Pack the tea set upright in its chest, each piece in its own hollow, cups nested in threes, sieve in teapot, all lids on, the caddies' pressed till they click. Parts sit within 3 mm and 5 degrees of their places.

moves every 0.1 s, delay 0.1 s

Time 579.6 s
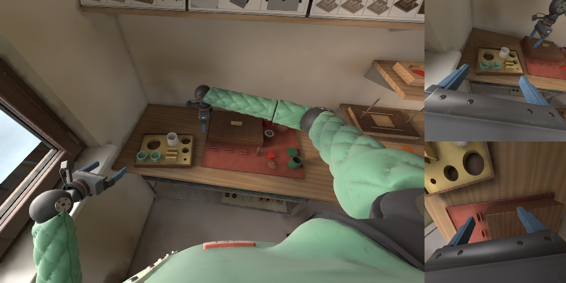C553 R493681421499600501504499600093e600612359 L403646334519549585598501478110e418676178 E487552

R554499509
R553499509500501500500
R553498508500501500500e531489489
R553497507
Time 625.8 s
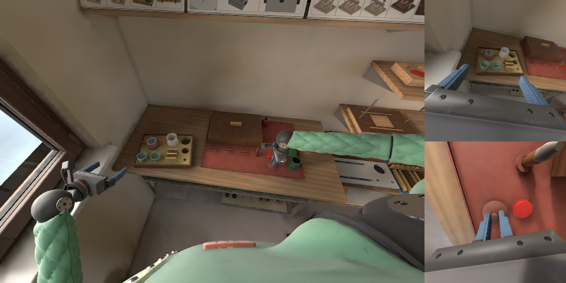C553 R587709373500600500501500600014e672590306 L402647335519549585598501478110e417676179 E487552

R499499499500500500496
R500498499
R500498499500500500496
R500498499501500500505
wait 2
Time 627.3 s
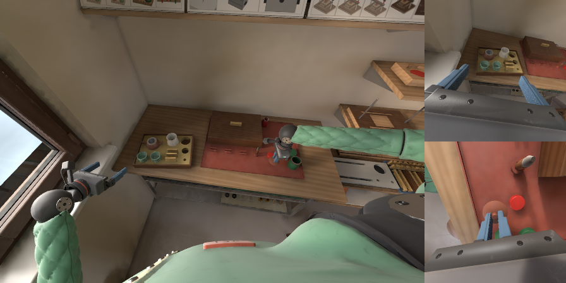C553 R586695373500600501501499600014e675582304 L402647335519549585598501478110e417676179 E487552

R472466506
R461477507
R455487508e479521527
R452493507
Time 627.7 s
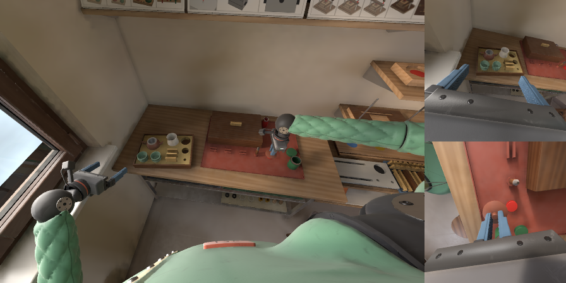C553 R574683376500600500501500600014e671586311 L402647335519549585598501478110e417676179 E487552

R452497506
R452499506
R451499507
R452499508
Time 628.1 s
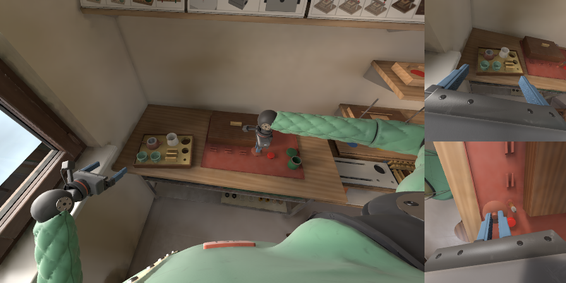C553 R555682379500600500501500600014e660597322 L402646335519549585598501478110e417676178 E487552

R453500508
R452499509e464521529
R454498509
R453497508
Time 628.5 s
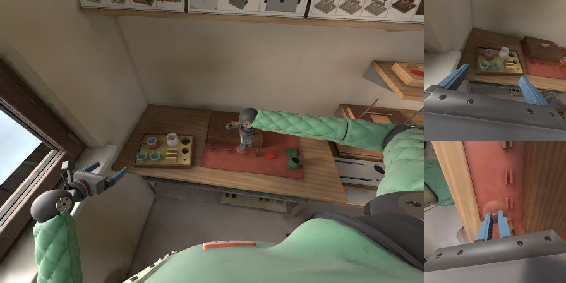C553 R536682383500600500501500600014e646605333 L402646335519549585598501478110e417676179 E487552

R455497507
R454498507
R454498508
R452498508
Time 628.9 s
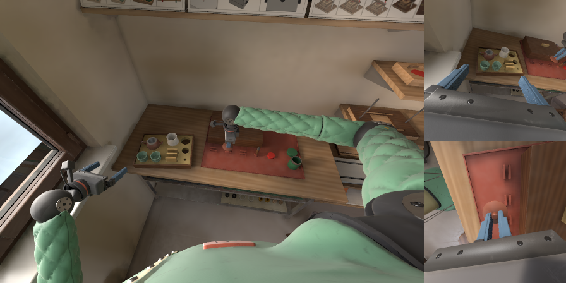C553 R520682386500600500501500600014e635611339 L402646334519549585598501478110e418676178 E487552

R453498508
R452498508
R453497508e455508521
R454497508
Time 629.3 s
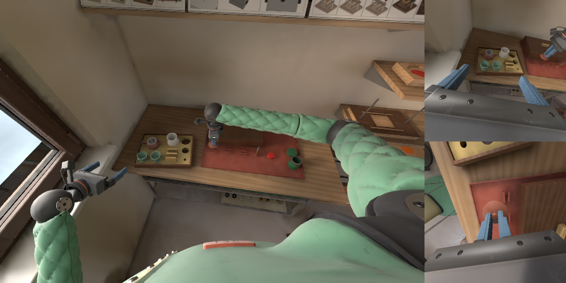C553 R498682390500600500501500600014e614617350 L403646334519549585598501478110e418676178 E487552

R453497507
R453498506
R453498506
R454499507
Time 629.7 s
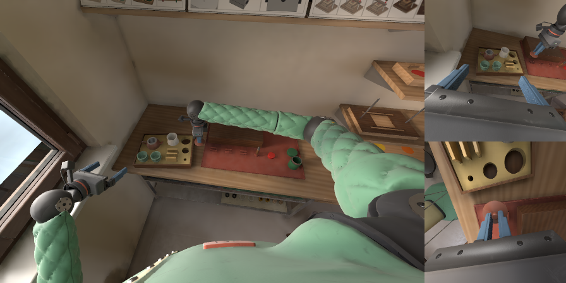C553 R479681394500600500501500600014e596620356 L403646334519549585598501478110e418676178 E487552

R453499508
R453498508
R453497508
R454497508e451497509
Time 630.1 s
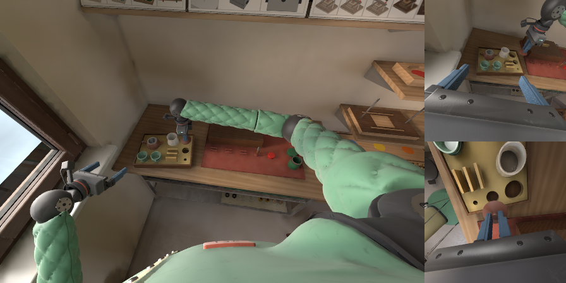C553 R460681397500600500501500600014e577622360 L403646334519549585598501478110e419676178 E487552

R453498508
R454498509
R453499508
R454500508
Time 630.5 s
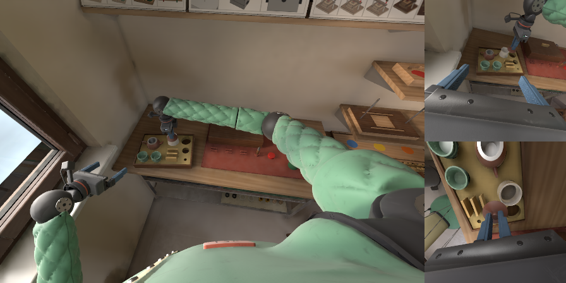C553 R443681401500600500501500600014e562621362 L403646334519549585598501478110e419676178 E487552

R454499508
R455499508
R459500507
R464505505
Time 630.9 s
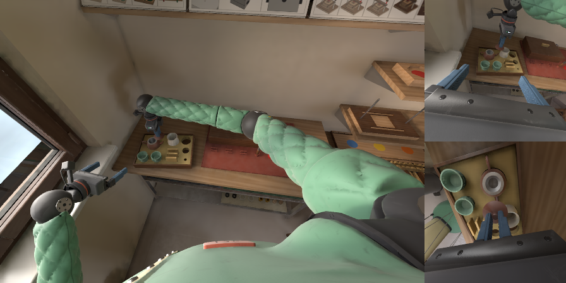C553 R424682405500600500501500600014e542619362 L403646334519549585598501478110e419676178 E487552

R476511504
R485515502e474499494
R495514500
R499508499
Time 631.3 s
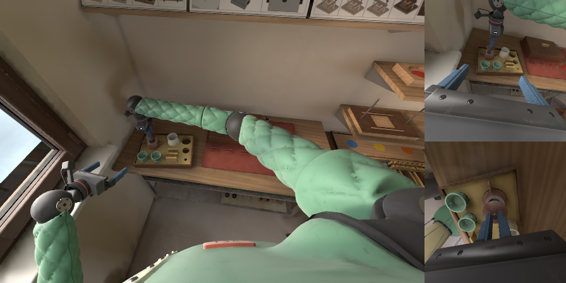C553 R412687407500600500501500600014e529618360 L404646334519549585598501478110e420676178 E487552

R502503499
hold
hold
hold
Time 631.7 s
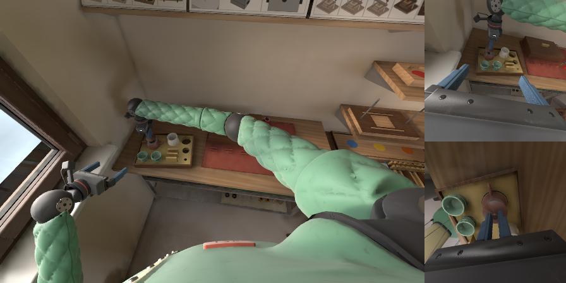C553 R412689407500600500501500600014e528618359 L404646334519549585598501478110e420676178 E487552

hold
hold
R503499500
hold
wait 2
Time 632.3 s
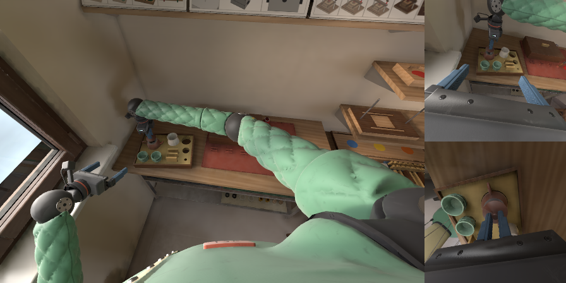C553 R412689407500600500501500600014e528619359 L404646334519549585598501478110e420676178 E487552

hold
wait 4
R502501499
R502504499
R501507498
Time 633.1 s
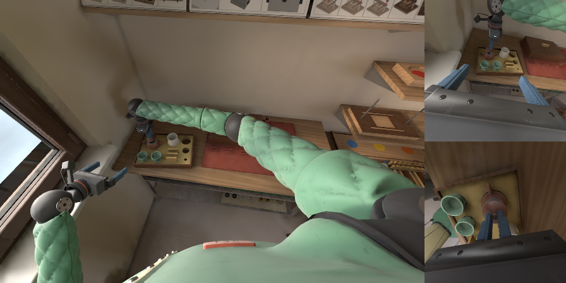C553 R413690407500600500501500600014e528619359 L404646334519549585598501478110e420676178 E487552

R500506498
R500504498
R501500499500500500500
hold
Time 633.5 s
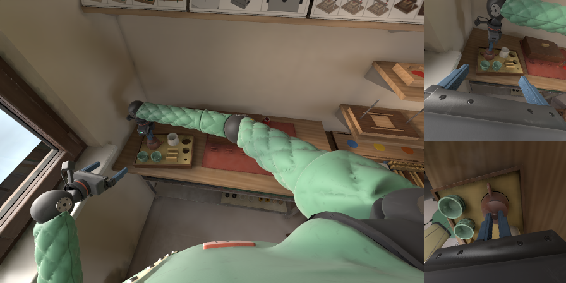C553 R412693406500600500501500600014e528620358 L404646334519549585598501478110e420676178 E487552

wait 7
R501499499
R502500499
R502500499
R502500499
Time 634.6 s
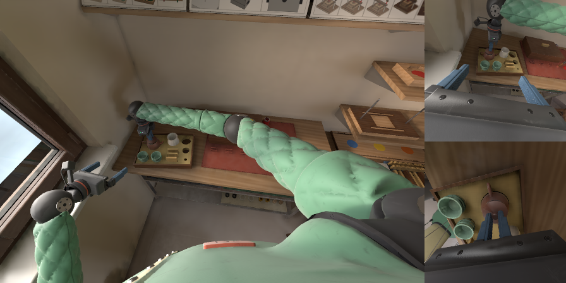C553 R412693406500600500501500600014e528620358 L404646334519549585598501478110e420676178 E487552

R501500499
R501500499
R501500499
R501500499
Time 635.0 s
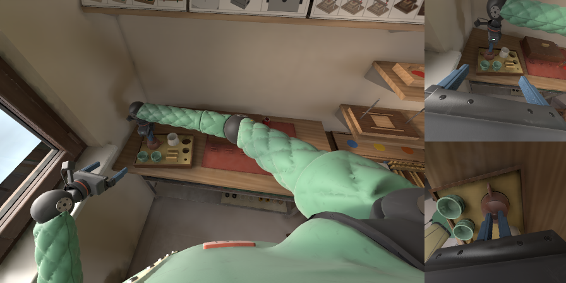C553 R412694406500600500501500600014e527620358 L404646334519549585598501478110e420676178 E487552

R501500499
hold
R502500499
hold
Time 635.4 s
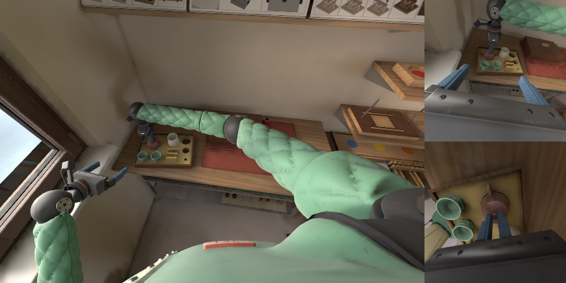C553 R412695406500600500501500600014e527621358 L404646334519549585598501478110e420676178 E487552

R502500499
R501500499
hold
R501498499
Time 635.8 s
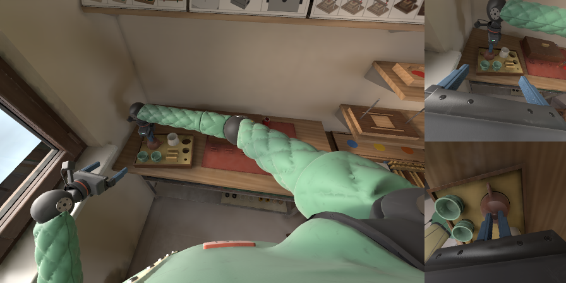C553 R412695406500600500501500600014e527621358 L404646334519549585598501478110e420676178 E487552

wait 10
R501498500500500500515
R501498500500500500510
hold
hold
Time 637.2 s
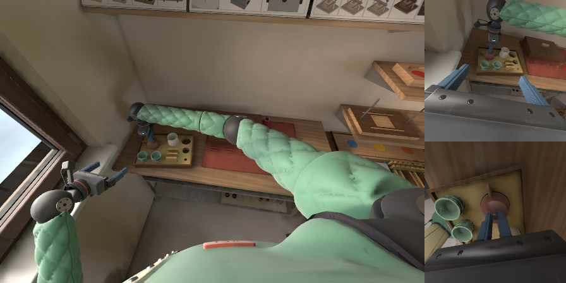C553 R412695407500600500501500600024e527621358 L404646334519549585598501478110e420676178 E487552

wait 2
R502495499
R502490499
R501482499
R502475498
